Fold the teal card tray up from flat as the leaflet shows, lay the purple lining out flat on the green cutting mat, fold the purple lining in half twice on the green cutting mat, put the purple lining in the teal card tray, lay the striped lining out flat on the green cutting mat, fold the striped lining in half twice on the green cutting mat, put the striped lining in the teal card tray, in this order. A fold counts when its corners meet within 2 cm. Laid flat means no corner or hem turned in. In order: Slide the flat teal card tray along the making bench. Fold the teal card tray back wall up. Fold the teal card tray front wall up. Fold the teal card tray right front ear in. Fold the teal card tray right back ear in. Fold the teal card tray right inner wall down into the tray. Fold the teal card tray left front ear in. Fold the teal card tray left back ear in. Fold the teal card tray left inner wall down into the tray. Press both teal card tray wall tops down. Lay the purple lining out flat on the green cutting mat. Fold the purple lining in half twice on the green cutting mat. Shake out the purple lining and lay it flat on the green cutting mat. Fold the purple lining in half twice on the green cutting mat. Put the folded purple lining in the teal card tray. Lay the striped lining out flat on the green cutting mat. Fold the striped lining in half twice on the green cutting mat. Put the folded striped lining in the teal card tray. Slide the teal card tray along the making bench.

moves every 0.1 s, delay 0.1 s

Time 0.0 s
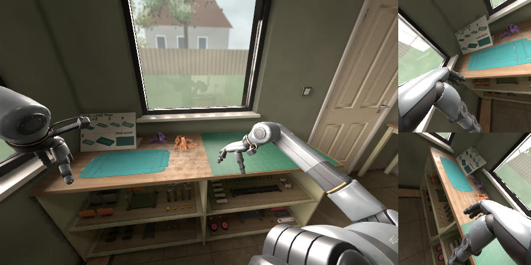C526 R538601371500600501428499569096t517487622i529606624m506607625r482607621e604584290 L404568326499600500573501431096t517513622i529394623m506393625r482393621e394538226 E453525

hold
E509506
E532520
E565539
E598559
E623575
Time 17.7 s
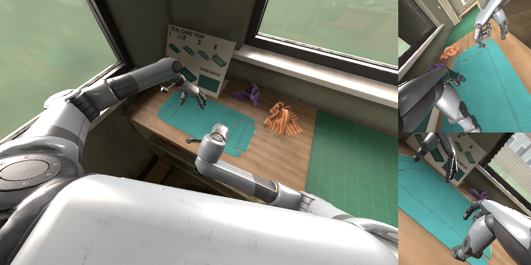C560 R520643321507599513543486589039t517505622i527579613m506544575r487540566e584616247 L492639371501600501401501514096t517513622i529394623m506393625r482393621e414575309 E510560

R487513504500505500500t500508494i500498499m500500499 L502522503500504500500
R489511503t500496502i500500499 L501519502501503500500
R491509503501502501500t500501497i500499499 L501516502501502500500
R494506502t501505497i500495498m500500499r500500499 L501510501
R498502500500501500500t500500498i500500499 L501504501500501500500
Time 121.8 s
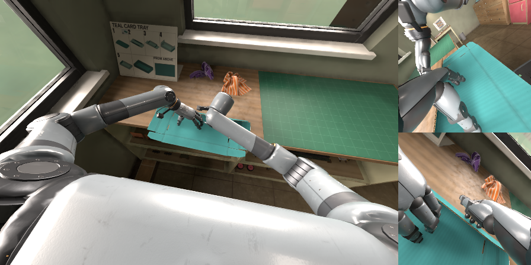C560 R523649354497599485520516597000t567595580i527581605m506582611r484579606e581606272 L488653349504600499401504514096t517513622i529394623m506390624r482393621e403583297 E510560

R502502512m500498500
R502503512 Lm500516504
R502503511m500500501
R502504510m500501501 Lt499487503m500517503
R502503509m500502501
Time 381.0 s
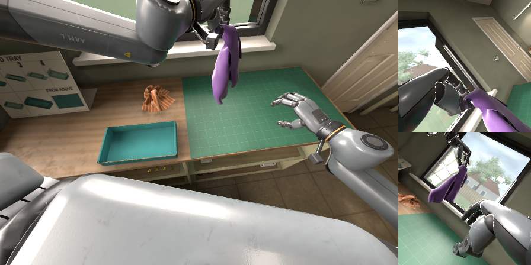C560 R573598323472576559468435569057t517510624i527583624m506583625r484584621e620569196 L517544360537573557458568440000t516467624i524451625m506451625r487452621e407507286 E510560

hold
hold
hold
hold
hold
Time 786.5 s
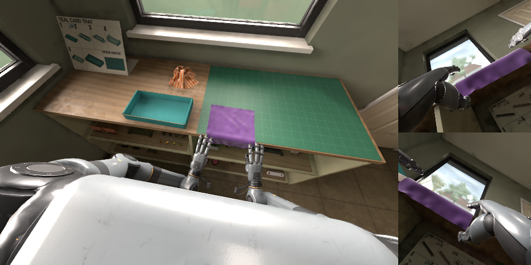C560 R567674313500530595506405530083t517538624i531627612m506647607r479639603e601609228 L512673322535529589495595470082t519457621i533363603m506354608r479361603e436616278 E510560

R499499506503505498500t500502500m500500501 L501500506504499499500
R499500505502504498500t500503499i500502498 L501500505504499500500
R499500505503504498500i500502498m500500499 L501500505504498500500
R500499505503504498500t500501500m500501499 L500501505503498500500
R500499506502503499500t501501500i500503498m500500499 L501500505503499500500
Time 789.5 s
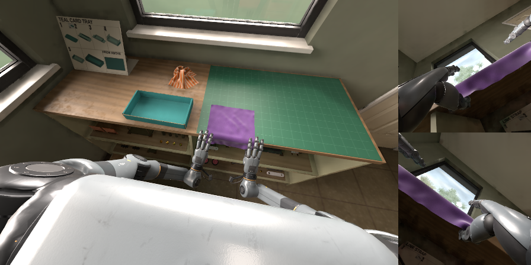C560 R567668321514514598503401514082t518542622i532635606m506647608r479639603e592614234 L513669330532513594498599487083t519457621i533362602m506354608r479361603e445617278 E510560

R500496496 L500496496
R499496496499499501500 L499496496499500500500e493497506
R499496496498499501500i500502498 L499495496499500501500
R499496496498498500500 L499495497499500501500
R500495495499498500500i500502498 L499496496498500500500
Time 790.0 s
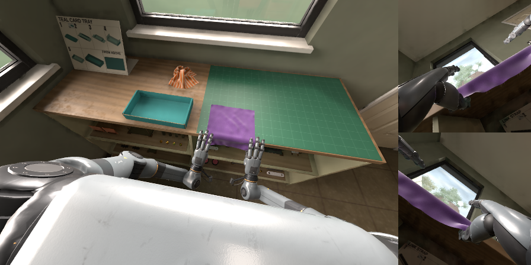C560 R567666319511517598503401517082t518542622i532635605m506647608r479639603e597612230 L513666328532516593497599484083t519457621i533362602m506354608r479361603e440616280 E510560

R500495496499499501500i500502498 L499496496498500500500
R500496496498499501500 L500496496498500500500
R499495496498498501500i500502498 L500496497
R500495496i500502498 L499495497499500500500
R500496497499499500500i500502498 L499495496498500500500
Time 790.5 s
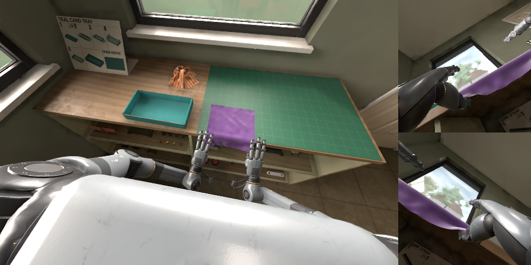C560 R566664317509520598504402520083t518542622i533637604m506647608r479639603e600609228 L512664326532519593497598481083t519457621i533362602m506354608r479361603e437615281 E510560

R500496497498499500500i500502498 L499496496498500500500
R500495496498498501500i500502498 L499496497498500501500
R499495496i500502498 L500495497
R499495497498499501500i500502498 L500495497498500500500
R499495497498499501500 L499495497498500500500
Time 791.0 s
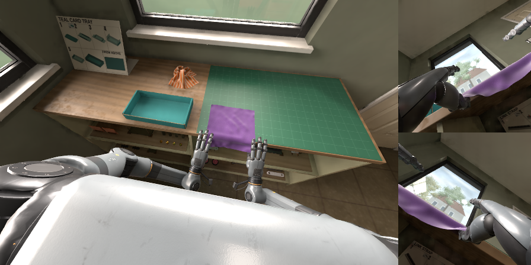C560 R566661315506523597504403522084t518542622i533640601m506647608r479639603e604607226 L512662324532523592496597478083t519457621i533362602m506354608r479361603e434614282 E510560

R500495497498498500500 L499495497498500500500
R500494497498498500500 L500495497498500500500
R500494497498499501500 L500495497498500501500
R500495497498499501500 L500495497498500501500
R500495498498498501500 L499494497498501500500
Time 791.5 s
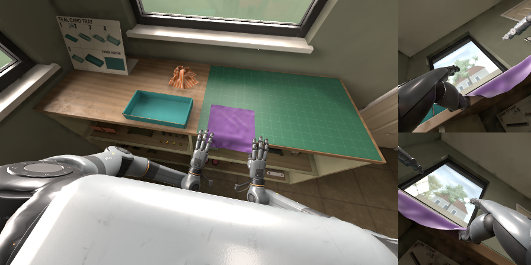C560 R566658313503527596505404527085t518542622i533640600m506647608r479639603e607603224 L512659322531527591495596473083t519457621i533362602m506354608r479361603e430612283 E510560

R500494498498498501500 L499494498497500500500
R500494497497499501500 L500494498497500500500
R500494497497499501500 L500494498497500500500
R499495497497498501500 L500494498497500501500
R499495498 L500495498
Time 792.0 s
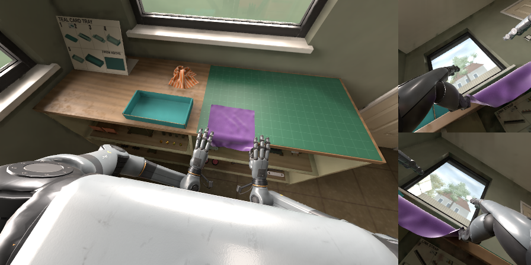C560 R566656312500532595506405532085t518542622i533640600m506647608r479639603e611599222 L512656321532532589494595468083t519457621i533362602m506354608r479361603e427611284 E510560

R500496499499499501500 L499497499499500500500
hold
L500499500
hold
hold
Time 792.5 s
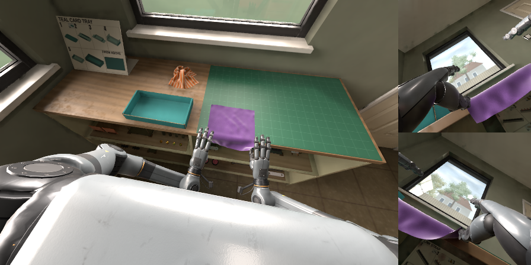C560 R566655311499534594507406534085t518542622i533640600m506647608r479639603e613597222 L512655321531534589494594466083t519457621i533362602m506354608r479361603e425610284 E510560

hold
hold
hold
hold
hold
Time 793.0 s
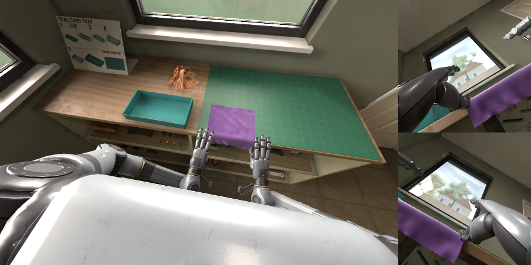C560 R566654311499534594506406534085t518542622i533640600m506647608r479639603e613597222 L512655321531534589494594466083t519457621i533362602m506354608r479361603e425610284 E510560

hold
hold
hold
hold
hold
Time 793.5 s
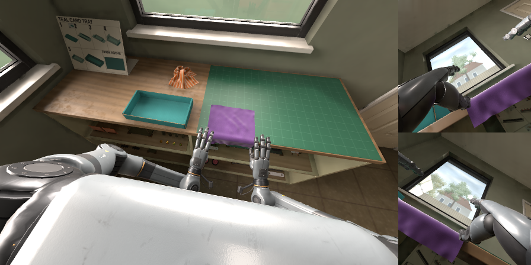C560 R566655311499534594507406534085t518542622i533640600m506647608r479639603e613597222 L512655321531534589494594466083t519457621i533362602m506354608r479361603e425610284 E510560

hold
hold
hold
hold
hold
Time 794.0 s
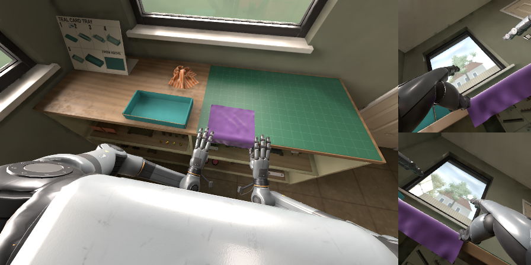C560 R566655311499534594507406534085t518542622i533640600m506647608r479639603e613597222 L512655321531534589494594466083t519457621i533362602m506354608r479361603e425610284 E510560

hold
hold
hold
hold
hold
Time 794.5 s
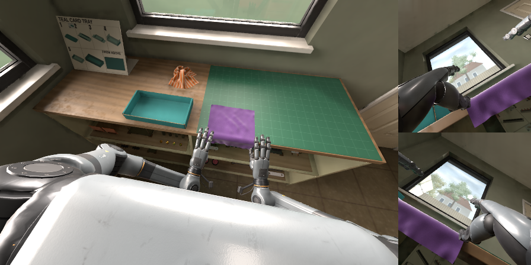C560 R566655311499534594507406534085t518542622i533640600m506647608r479639603e613597222 L512655321531534589494594466083t519457621i533362602m506354608r479361603e425610284 E510560

hold
hold
hold
hold
hold
R500499500 L500499500499500500500
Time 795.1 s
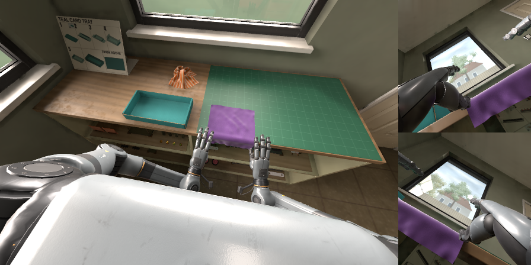C560 R566655311499534594507406534085t518542622i533640600m506647608r479639603e613597222 L512655321531534589494594466083t519457621i533362602m506354608r479361603e425610284 E510560

R501494502497501500500 L501493502497500501500
R501488504495501500500 L501486505495500501500
R501483507492501501500 L502481508492499501500
R501481511489501502500 L503479511490499502500e488487510
R502479517487500502500 L504478517487499503500
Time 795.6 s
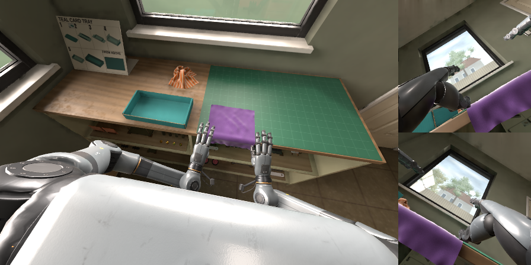C560 R566649314500543590508410543085t518542622i533640600m506647608r479639603e616593221 L512649323530543585493590457083t519457621i533362602m506354608r479361603e421607286 E510560

R504479523485500502500 L506478523485499503500
R505482528485500502500 L507481528484500503500
R505486532485500502500 L508485532485500503500e495484515
R505490536485500503500 L509490535486500502500
R505494538486500503500 L510494536486500502500
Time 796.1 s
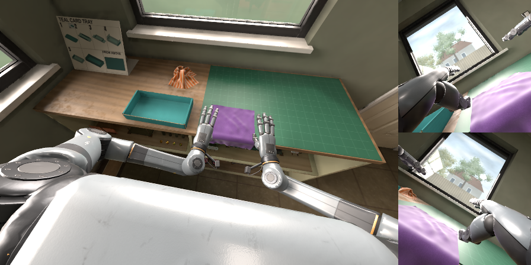C560 R568641330497568573512428568085t518542622i533641600m506646608r479639603e623582224 L517640339526568568488572432083t519457621i533362602m506353607r479361602e416597295 E510560

R506498539488500502500e500500522 L510499538487500502500e506489514
R506502540489500502500 L510502540489500502500
R507505540489501502500 L510505540489499502500
R507507540489501501500 L510508539489500502500e514492515
R506510538489500501500 L509510537490500502500
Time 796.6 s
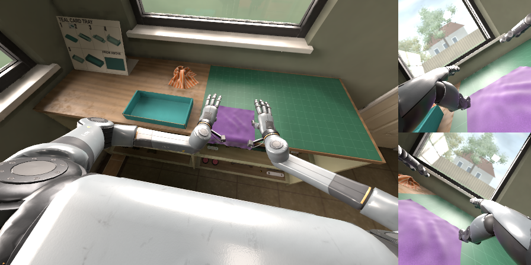C560 R571643350494583556515445582085t518542622i533641600m506646608r479639603e621584238 L522642359523583551486554417083t519457621i533362602m506353607r479361602e421593302 E510560

R505513534490500501500e494501532 L508512534491500501500
R504515528493501501500 L506515528492500501500
R504516521495501501500 L504516522495499501500
R502517512 L502516514e512501503
R501515506 L501515507500500500500
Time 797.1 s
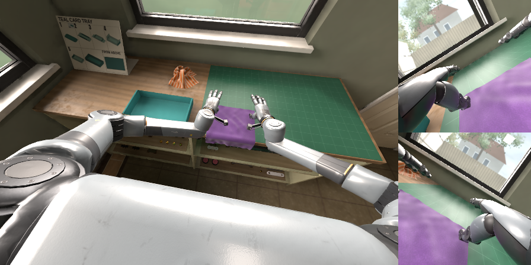C560 R573650363492589545516456589085t518542622i533641600m506646608r479639603e618585249 L525649372521589540485544411083t519457621i533362602m506353607r479361602e428592306 E510560

R500509502 L500509503
R501504500
Rt500499500
hold
Rt500499500
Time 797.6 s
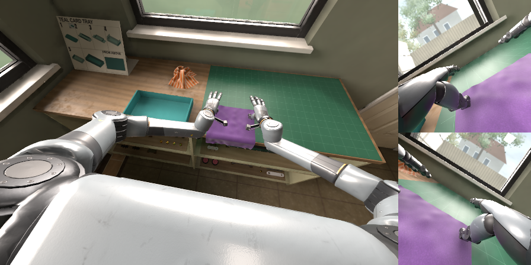C560 R573653364492589546516456588082t519545621i533641600m506646608r479639603e616588250 L525652374521589540485544411082t519456621i533362602m506353607r479361602e430592307 E510560

Rt500499500
hold
Rt500499500
R500501501
R500502501 L500502501
hold
R500501501
R501501503 L501501503t499501500
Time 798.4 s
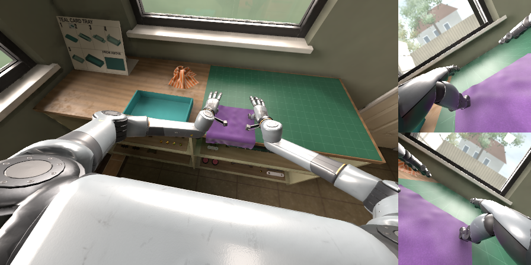C560 R573653365492589546516456588081t520546620i533641600m506646608r479639603e616588250 L525652374521589541485544411081t519455620i533362602m506353607r479361602e430592307 E510560

R501501505 L501501505
R501501507 L501501507
R501501508 L501500508t500501500
R502500508 L501500509t500501500
R502499509 L501499510
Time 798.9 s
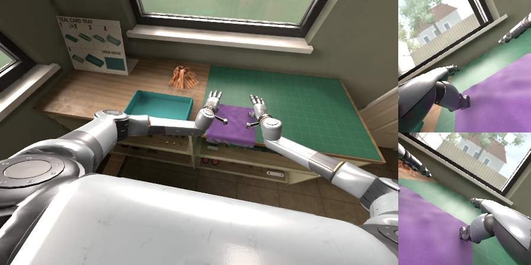C560 R574653367492589545516456588080t520546619i533641600m506646608r479639603e615589252 L526652377521589540485544411081t519455620i533362602m506353607r479361602e431592307 E510560

R502499509 L501499510
R502499509 L502499509
R502499509 L502500509
R501499509t499498501 L502501509
R502499508 L501502509
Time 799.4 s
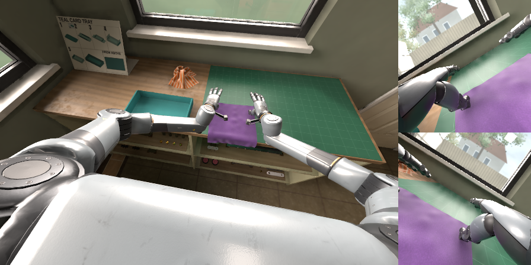C560 R575653372492589545516456588082t519545620i533641600m506646608r479639603e614589255 L527652382521589540485544411082t519456620i533362602m506353607r479361602e434592308 E510560

R502500506 L501502508
R501501505 L501501506
R500502504t500499500
L500500501
Rt500499500
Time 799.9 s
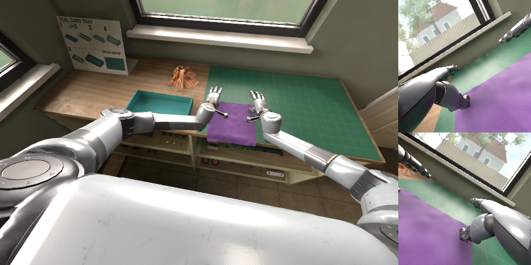C560 R576653375492589546516456588082t519545620i533641600m506646608r479639603e612590257 L527653385521589540485544411081t519455620i533362602m506353607r479361602e436592308 E510560

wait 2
L500501500
Rt500499500 L500502501
L500502502
L501502503
L501501504
L501501505
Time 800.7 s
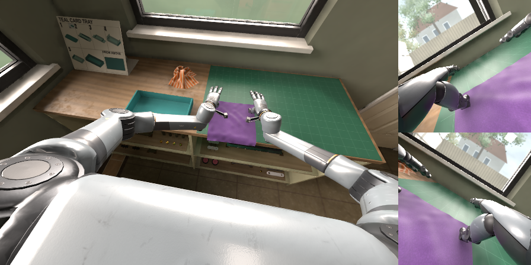C560 R576653375492589546516456588082t519545619i533641600m506646608r479639603e612590257 L527653386521589541485544411080t519454619i533362602m506353607r479361602e437592309 E510560

L500501504
hold
hold
hold
hold
R500495500 L500495500
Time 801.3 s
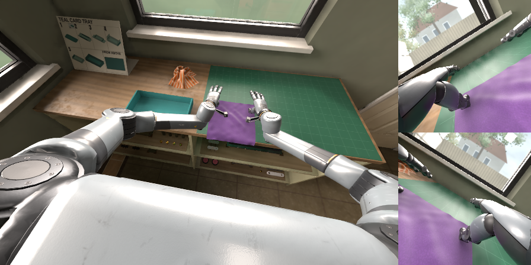C560 R576653375492589546516456588082t519545619i533641600m506646608r479639603e612590257 L527653387521589541485544411080t519454619i533362602m506353607r479361602e437592309 E510560

R500489500 L500490500
R500486500 L500486501
R500487499 L500486500
R500489498 L500488499
R499491497 L500491496
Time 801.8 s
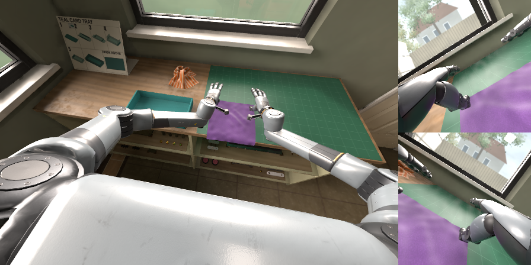C560 R576648375492589546516456588082t519544620i533641600m506646608r479639603e614587257 L527647387521589540485544411081t519456620i533362602m506353607r479361602e435590309 E510560

R499493493 L499493492
R498496487502500499500 L497496487502500500500e491499498
R498497481503500499500 L496497480503500499500
R497496477504500500500e507500481 L496497475504500499500
R497495473505500499500 L495496472505500499500
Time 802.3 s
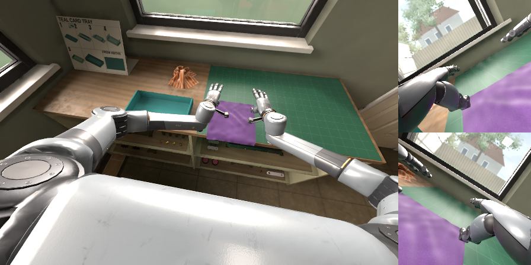C560 R575644367493587549516452587082t519544620i533641600m506646608r479639603e618585250 L526644378522587544485548413081t519456620i533362602m506353607r479361602e430590307 E510560

R496495470506499499500 L495495468505500499500e485505491
R496496468506499499500 L494495466505500499500
R495495467506500499500e506497474 L494495466505500499500
R495495467506500499500 L494496466505500499500
R495496467505500499500 L494496466506500499500e489505490
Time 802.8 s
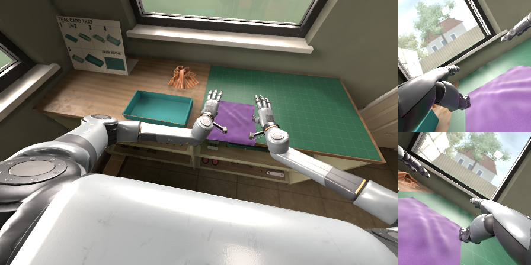C560 R573641352494581558514443581082t519544620i533641600m506646608r479639603e621585238 L523641362524582552487555418081t519456620i533362602m506353607r479361602e423593303 E510560

R495499467506500499500 L493497466506500499500
R496500467508499499500 L494498466506500499500
R496503466509499499500e501497480 L494501466508500499500e493508488
R496505466510500498500 L493504465510501498500
R496506467511500498500 L493505465511501498500
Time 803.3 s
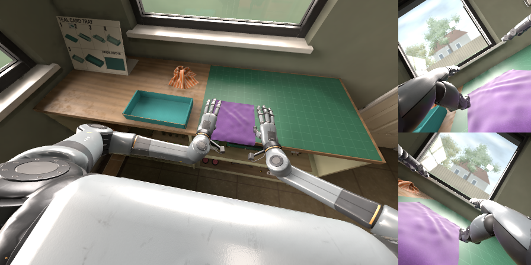C560 R570641332497571570512430571082t519544620i533641600m506646608r479639603e622583223 L519640342526573564488568428081t519456620i533362602m506353607r479361602e417598295 E510560

R496507467511500499500 L493506466512500498500e499510488
R496509468511500498500 L493508467512500497500
R497510471511500498500 L494510470512501497500
R498514475511500498500 L496514474511501498500
R499518480511500498500 L496518478512501498500
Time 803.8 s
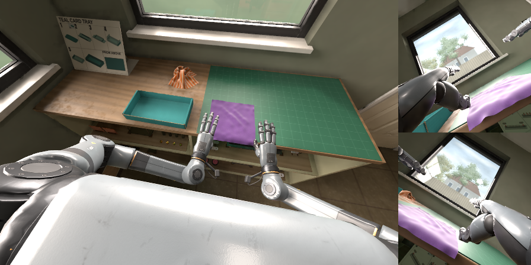C560 R568645317499556583510418556082t519544620i533641600m506646608r479639603e621585217 L516644327530557577491582443081t519456620i533362602m506353607r479361602e417603289 E510560

R500521486512500498500 L497522484512501497500
R500524490512500498500 L498525490512501497500e517512494
R500523495510500498500 L499524495510501498500
R500522498508500499500 L500522499508500499500
R500518501505500499500 L500520501506500499500
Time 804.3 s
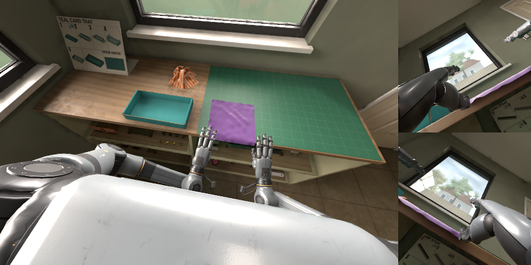C560 R568656311500538593507408538082t519544620i533641600m506646608r479639603e613596218 L515655320533538586494592462081t519456620i533362602m506353607r479361602e425610285 E510560

R500514502503500499500 L500516502504500500500
R500508502 L500509501
R500503501500500500500
hold
hold
R501500502 L500500503
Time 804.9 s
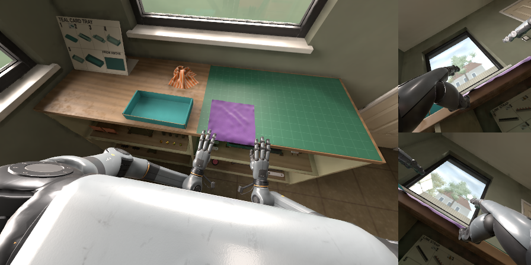C560 R568661312500533594506406533082t519544620i533641600m506646608r479639603e609601220 L515661321533533588494594467081t519456620i533362602m506353607r479361602e430613282 E510560

R501501506 L500500506
R501501510 L499499510
R501501512 L499499512
R500501513 L499500513
R500501512 L500500512
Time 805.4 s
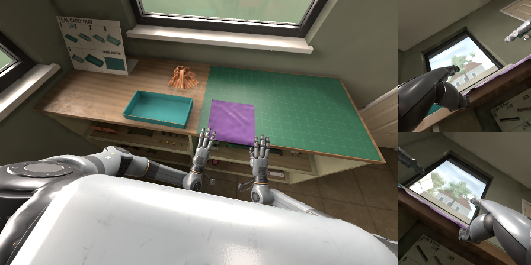C560 R569661316500533594506406533082t519544620i533641600m506646608r479639603e609602222 L515660325533533588494594467081t519456620i533362602m506353607r479361602e430612283 E510560

R501501510 L500499510
R501501507 L500499507
hold
Rt500498501 L500500501t500501500
R500498502t499495501 L500499501t500502500
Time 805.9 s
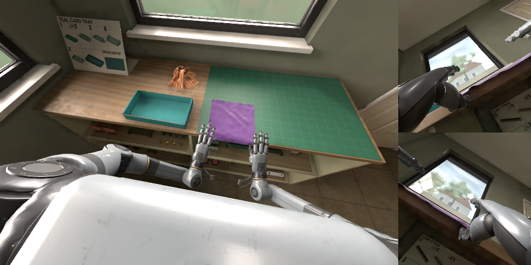C560 R569662320500534594506406533082t519544620i533641600m506646608r479639603e608603225 L515660329533533588494594467081t519456620i533362602m506353607r479361602e430611285 E510560

R500497502 L500497501t499503501
R500494502t499495501 L500495501t499505501
R500492501t499495501 L500493501t499505501
R500491501 L500493501t499505501
R500492501 L500493501
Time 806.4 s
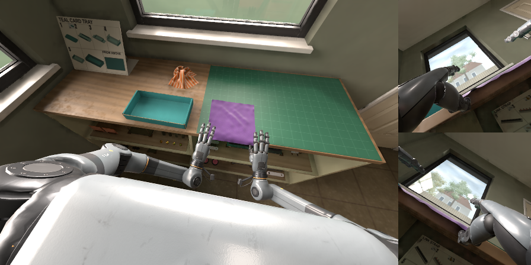C560 R569659320500534594506406534089t518537621i533641600m506646608r479639603e609602224 L515658329533534588494594466087t518461621i533362602m506353607r479361602e429610286 E510560

R501494501t500499500 L500494501
R500495501 L500496500
Rt500499500 L500498500
R500499501
Rt499499500
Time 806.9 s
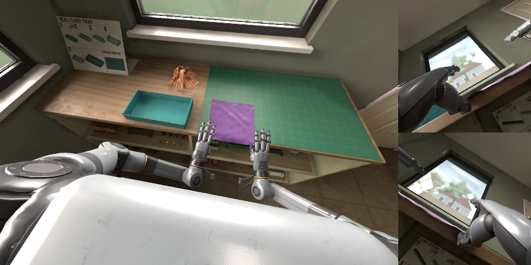C560 R569656321500534594506406534093t517534621i533641600m506646608r479639603e610600224 L515656329533534588494594466090t517464622i533362602m506353607r479361602e427610286 E510560

Rt499498500 Lt500501500
Rt499482502i498488512m500477513r503476515 Lt499517502i498517514m500523514r503525516
Rt500480502i496461525m500456516r504463518 Lt499515502i495543523m500544517r504537519
Rm500460513 Lt500511501
Rt500489500i497470512 L500500500t500507500i497526509m500523504
Rt500494500i499486503m500493501r501491501 Li499509501r501507501
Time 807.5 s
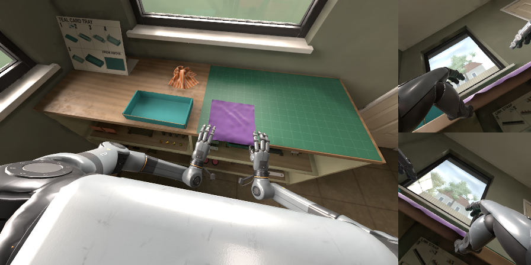C560 R569656321500534594506406533077t517516623i529610622m506608624r482606620e610600224 L515656329533533588494594467067t517478624i529397623m506391624r482393620e427610286 E510560

Rt500496500i499493501m500494500r501493501 Lt500502500i500505500m500506500r500504500
Rt500493500i499494500m500495500r501494501 Lt500499500i500505500m500505500r500504500
Ri499494500m500495500r501494500 Lt500498500i500505500m500505500r500504500
Rm500495500 Li500505500m500505500r500504500
R500500500i499495500m500495500r500496500 Li500505500m500505500r500504500
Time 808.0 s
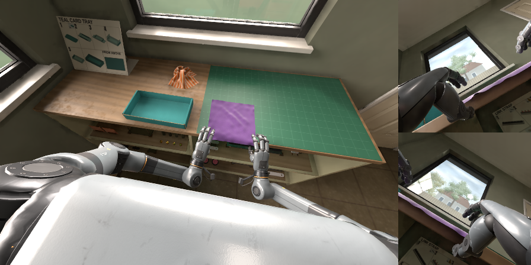C560 R569656321500534594506406533072t517506623i528592625m506597624r483595621e610600224 L515656329533533588494594467058t517481624i528410625m506402624r483402621e427610286 E510560

Ri499494500m500495500r500495500 Li500505500m500505500r500504500
Rm500495500r500495500 Li500505500m500505500r500504500
Ri499495500m500495500r500495500 Li500505500m500505500r500504500
Ri499495500m500495500r500495500 Lt500504500i500505500m500505500r500504500
Ri500495500m500495500r500495500 Li500505500m500505500r500504500
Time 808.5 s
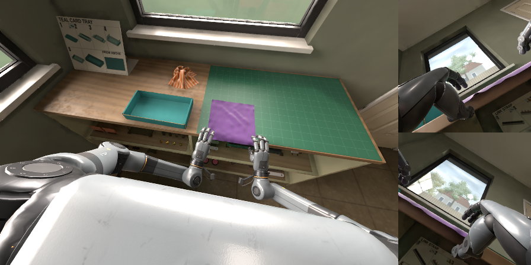C560 R569656321500534594506406533066t517504623i527585625m506590624r484588621e610600224 L515656329533533588494594467050t517480624i527417625m506410624r483408621e427610286 E510560

Ri500495500m500495500r500495500 Li500505500m500505500r500504500
Ri500495500m500495500r500495500 Lt500503500i500505500m500505500r500504500
Ri500495500m500495500r500495500 Li500505500m500505500r500505500
Ri500495500m500495500r500495500 Li500505500m500505500r500505500
Ri500495500m500495500r500495500 Lt500501500i500505500m500505500r500505500
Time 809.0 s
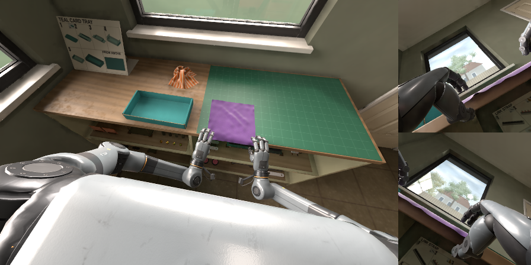C560 R569656321500534594506406533059t517504623i526577625m506582624r484580621e610600224 L515656329533533588494594467047t517485624i526425625m506418624r484414621e427610286 E510560

Ri500495500m500495500r500495500 Lt500501500i500505500m500505500r500505500
Ri500495500m500495500r500495500 Li500505500m500505500r500505500
Ri500495500m500495500r500495500 Li500505500m500505500r500505500
Ri500495500m500495500r500495500 Li500505500m500505500r500505500
Ri500495500m500495500r500495500 Li500505500m500505500r500505500
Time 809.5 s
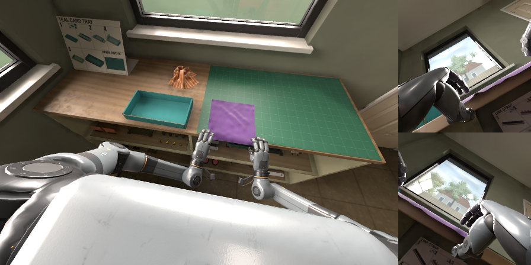C560 R569656321500534594506406533050t517504623i525568625m506574624r485572621e610600224 L515656329533533588494594467040t517486624i525433625m506426624r485423621e427610286 E510560

Ri500495500m500495500r500495500 Li500505500m500505500r500505500
Ri500495500m500495500r500495500 Li500505500m500505500r500506500
Ri500495500m500495500r500495500 Li499505500m500505500r500506500
Ri500495500m500495500r500495500 Li499505500m500505500r501506500
Ri500495500m500495500r500495500 Li499506500m500505500r501506500
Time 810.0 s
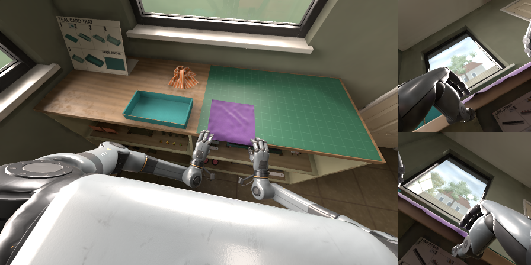C560 R569656321500534594506406533043t517504623i525562625m506567625r486565621e610600224 L515656329533533588494594467033t517486624i525440625m506433624r485430621e427610286 E510560

Ri500495500m500495500r500495500 Li499506500m500505500r501506500
Ri499495500m500495500r500495500 Li499506500m500505500r501506500
Ri499495500m500495500r500495500 Li499506499m500505500r501506500
Ri499494500m500495500r500495500 Li499506498m500505500r501506500
Ri499494499m500495500r500495500 Lm500505500r501506500
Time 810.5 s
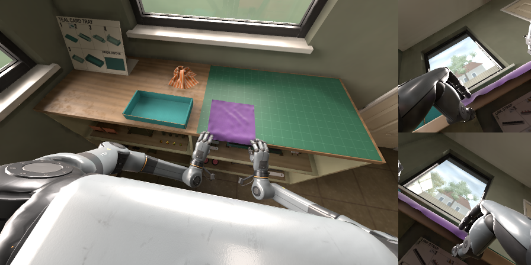C560 R569656321500533594506406533035t517504623i524554625m506558625r487556621e610600224 L515655329533533588494594467025t517486624i524448625m506441625r486440621e427610286 E510560

Ri499494498m500495500r500495500 Lm500505500r501506500
Rm500494499r500495500 Lm500505500r501506499
Rm500494499r500495500 Li500502500m500506500r501506499
Rm500493499r500499500 Lm500506499r501506500
Rt500511500i500499500m500498499r500498499 Lt500491500i500499500m500503499r500501500
